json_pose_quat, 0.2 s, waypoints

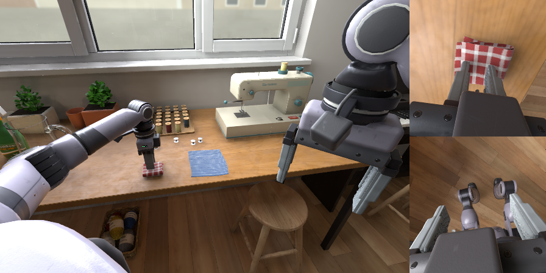R 403 27 1015, 0 0 -100, 0 -100 0, 94. L 468 526 780, 0 0 -100, -71 -70 0, 26. Camera 132 51 1230, 70 48 -52, 57 -82 0
{"right": {"position": [0.403, 0.027, 1.015], "rotation": [0.000, -1.000, 0.000, 0.000], "gripper": 0.094}, "left": {"position": [0.468, 0.526, 0.780], "rotation": [0.001, 0.922, -0.387, 0.001], "gripper": 0.026}}

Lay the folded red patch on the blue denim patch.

{"left": {"position": [0.469, 0.526, 0.779]}}
